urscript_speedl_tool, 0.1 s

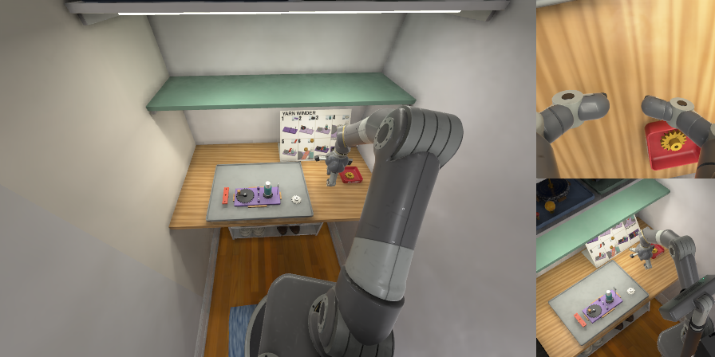R 314 698 613, 0 100 10, 17 -9 98, 30, tips 0 -28 158, 30 124 157, 0 26 161, -30 125 157. Base. Camera 786, 0 75 66, 100 0 0

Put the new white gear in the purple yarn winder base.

speedl(in_tool([0.187, -0.120, -0.006, 0.08, -0.02, -0.54]), a=5)
rq_move(203)
set_thumb([0.000, 0.000, 0.000])
set_index([0.000, 0.000, 0.000])
set_middle([0.000, 0.000, 0.000])
set_ring([0.000, 0.000, 0.000])
set_base([0.000, 0.000, 0.00])
